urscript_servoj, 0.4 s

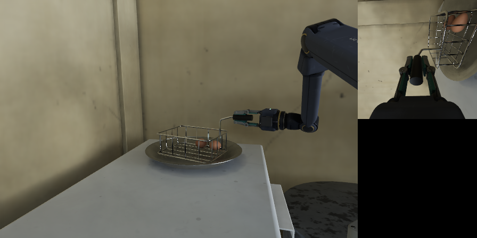R joints 28 60 -17 88 119 87 -54, 681 -193 186, 88 47 1, 1 1 -100, 21. Camera 43 398 326, 87 -46 -16, -47 -88 -3
servoj([0.4853, 1.0395, -0.2911, 1.5387, 2.0794, 1.5258, -0.9426])
rq_move(198)

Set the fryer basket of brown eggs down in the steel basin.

servoj([0.4949, 1.0645, -0.2786, 1.5292, 2.0901, 1.5471, -0.9630])
rq_move(224)
